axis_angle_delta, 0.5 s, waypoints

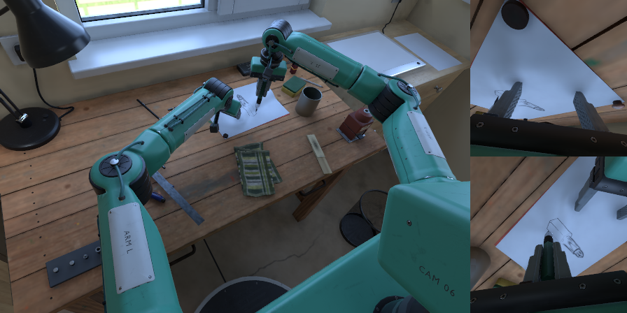R 708 -304 100, -1 0 -100, 51 86 0, 14. L 737 -193 18, 35 -44 -82, 79 62 0, 79. Base. Camera 158 205 699, 46 -39 -80, -48 -87 14

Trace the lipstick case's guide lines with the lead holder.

right position: 0.3 0.1 -0.2; rotation: 0.94 0.31 -0.13 0.2; gripper: 0.0
left position: -0.1 0.1 -0.5; rotation: 0.40 0.60 0.70 1.1; gripper: 8.0
base: 0.0 0.0 0.0
